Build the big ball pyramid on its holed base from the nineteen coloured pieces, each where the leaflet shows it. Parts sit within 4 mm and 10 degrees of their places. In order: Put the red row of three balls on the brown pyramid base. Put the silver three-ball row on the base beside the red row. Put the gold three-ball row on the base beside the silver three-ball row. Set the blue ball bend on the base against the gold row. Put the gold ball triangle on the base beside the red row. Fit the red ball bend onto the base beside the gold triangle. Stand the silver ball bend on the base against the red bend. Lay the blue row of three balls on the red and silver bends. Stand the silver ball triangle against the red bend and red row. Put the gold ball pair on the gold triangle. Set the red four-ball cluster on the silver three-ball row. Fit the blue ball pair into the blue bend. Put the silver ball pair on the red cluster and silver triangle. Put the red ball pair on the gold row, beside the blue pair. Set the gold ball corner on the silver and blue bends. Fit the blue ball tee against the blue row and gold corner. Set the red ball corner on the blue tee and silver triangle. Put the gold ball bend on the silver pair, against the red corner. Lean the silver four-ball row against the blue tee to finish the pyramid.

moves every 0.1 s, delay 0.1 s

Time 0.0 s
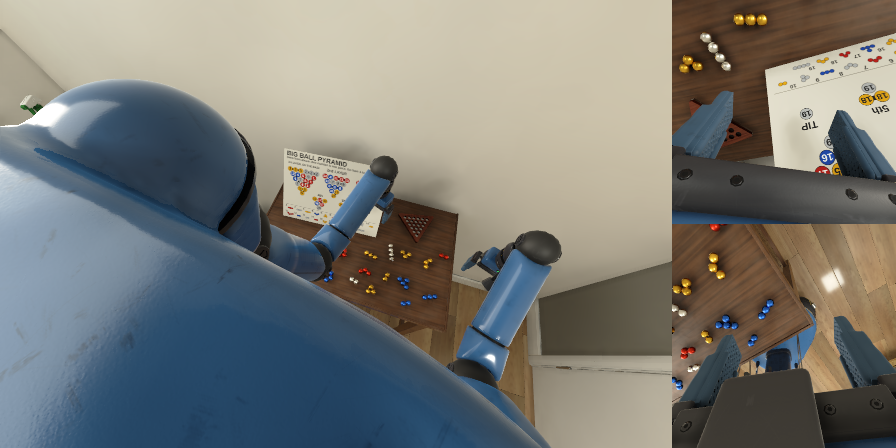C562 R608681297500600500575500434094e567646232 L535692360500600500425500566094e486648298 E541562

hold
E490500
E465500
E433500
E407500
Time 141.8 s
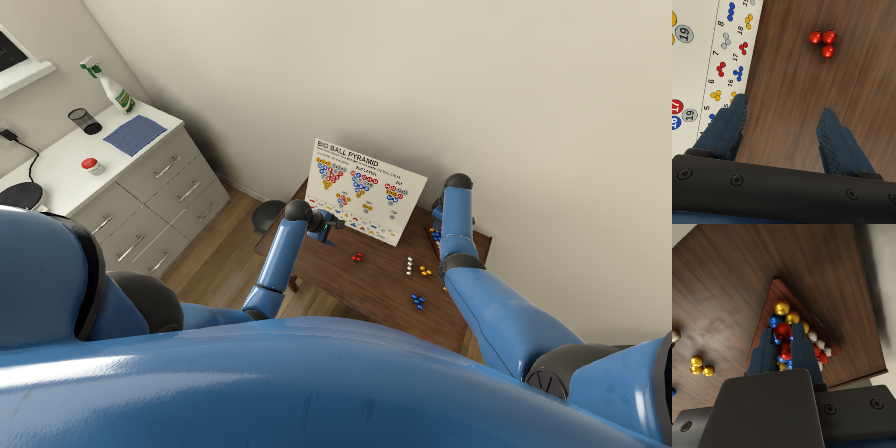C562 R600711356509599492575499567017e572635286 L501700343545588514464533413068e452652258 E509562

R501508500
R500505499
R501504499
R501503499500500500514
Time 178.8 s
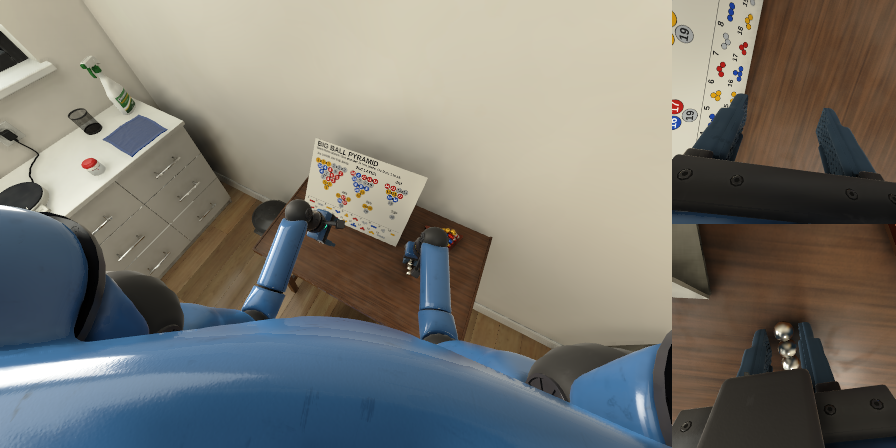C562 R572725326496600506597505476030e558652245 L501700343545588514464533413068e452652258 E509562

hold
hold
hold
hold
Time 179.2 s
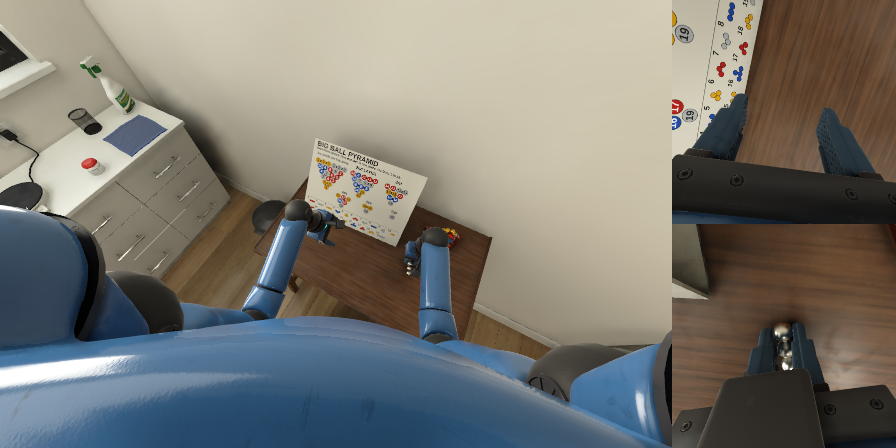C562 R572725326495600506597506476018e558652245 L501700343545588514464533413068e452652258 E509562

hold
hold
R500493500
R501485501501500499500
R504473503503500498500
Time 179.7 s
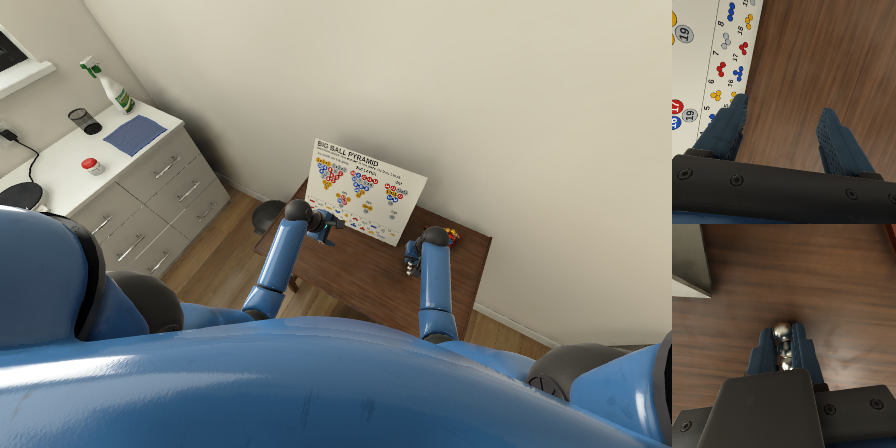C562 R572722326496600507597506476018e558652244 L501700343545588514464533413068e452652258 E509562

R509464506507501497500
R517464510512502496500
R523468514516502494500
R527473516519502493500
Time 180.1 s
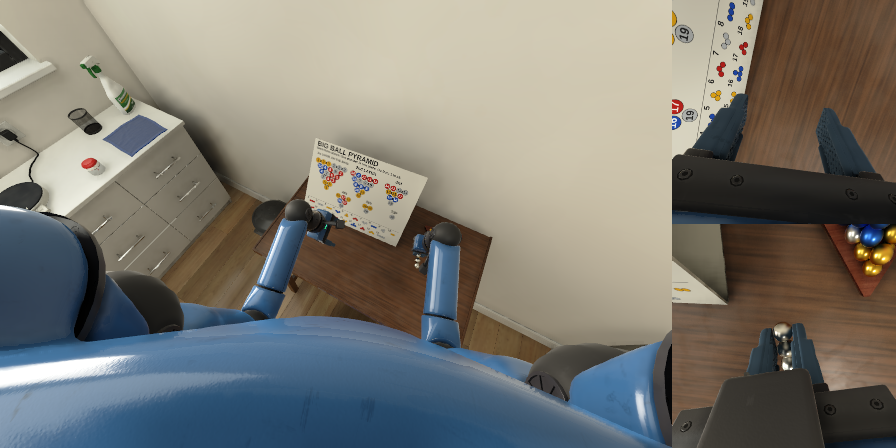C562 R578708330501598521597504475018e558652241 L501700343545588514464533413068e452652258 E509562

R528476516521502492500
R528479516521503492500
R528481516522503492500
R528483516522502492500
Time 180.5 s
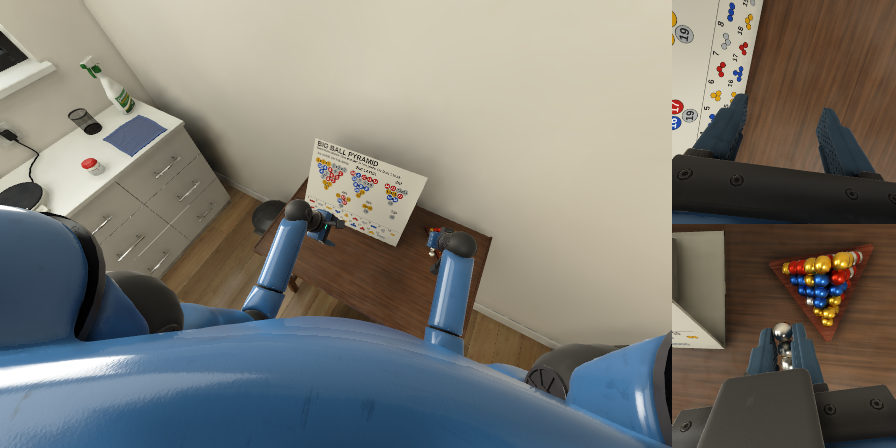C562 R592697338515583553596501472018e555653232 L501700343545588514464533413068e452652258 E509562

R528486515522502493500
R526491515521502493500
R524497513519502494500
R518507509515501495500
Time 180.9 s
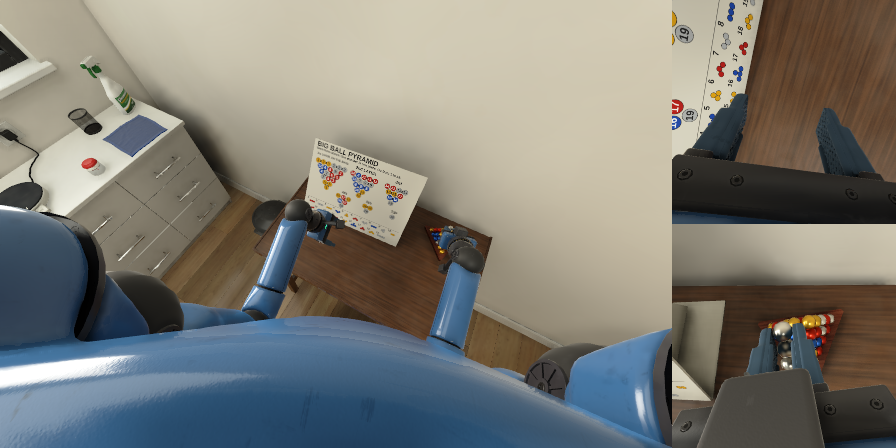C562 R602693344523564573595500470018e553652229 L501700343545588514464533413068e452652258 E509562

R512515505509501497500
R506515503504501499500
R502511502
R500506500
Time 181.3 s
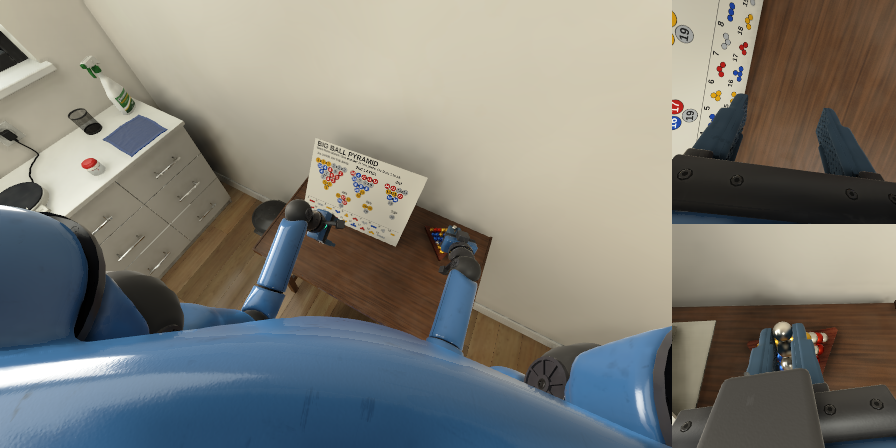C562 R607699346527554580595500469018e553653230 L501700343545588514464533413068e452652258 E509562

R499502499
hold
R499500500501500500500
hold
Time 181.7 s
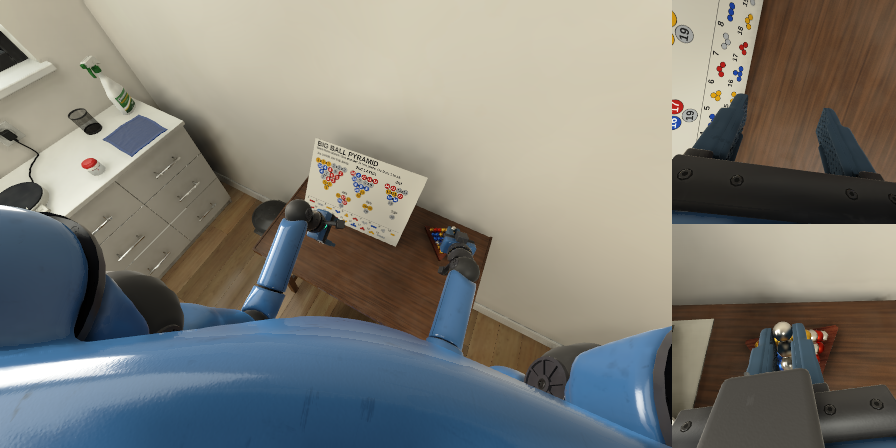C562 R607699346527553580595500469018e553653230 L501700343545588514464533413068e452652258 E509562

hold
R500504499500500499500
R501509499
R501508500501500500500
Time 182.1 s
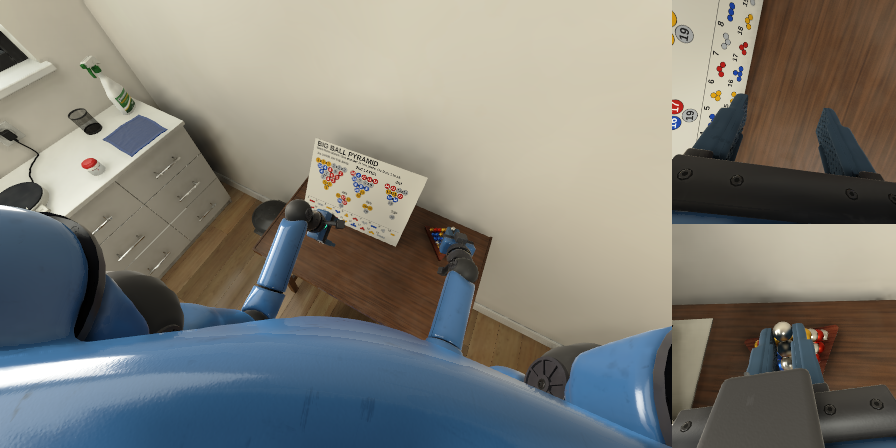C562 R607701346527553581595499469018e553653230 L501700343545588514464533413068e452652258 E509562

R501504501
R500502501
R500502501500500500515
R500501501500500500506
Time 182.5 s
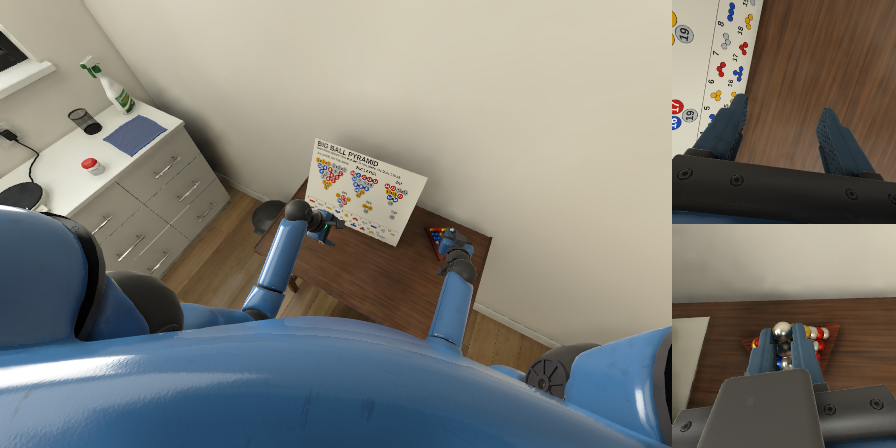C562 R607703346527552581595500469018e554653231 L501700343545588514464533413068e452652258 E509562

hold
hold
hold
hold
R499496495
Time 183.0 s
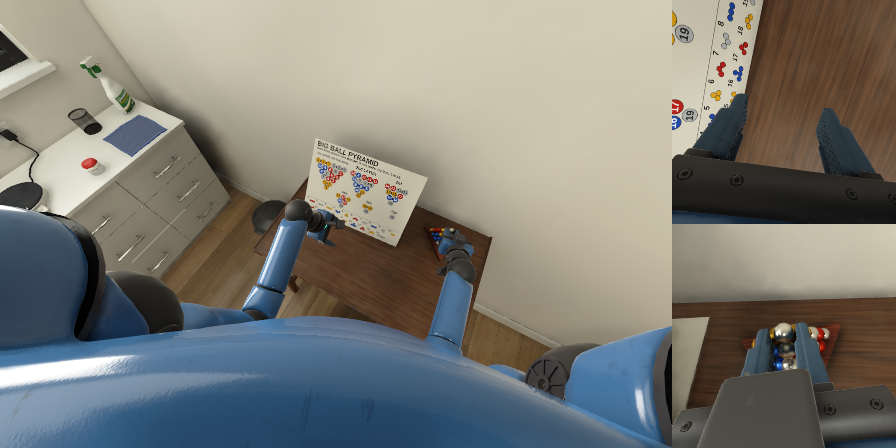C562 R607703347527552581595500469024e554653231 L501700343545588514464533413068e452652258 E509562

R497492489500500500540
R495485481500500499540
R496476478499501499540
R502465488499503499540
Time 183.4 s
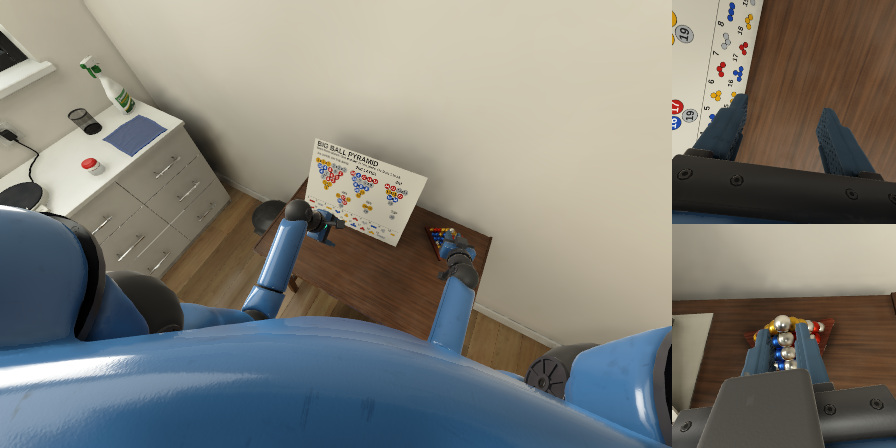C562 R605698340527552581595499468024e551652226 L501700343545588514464532413068e451652258 E509562

R510458502499504498540
R515460514498504498540
R517466520498504498537
R516473519498504499500
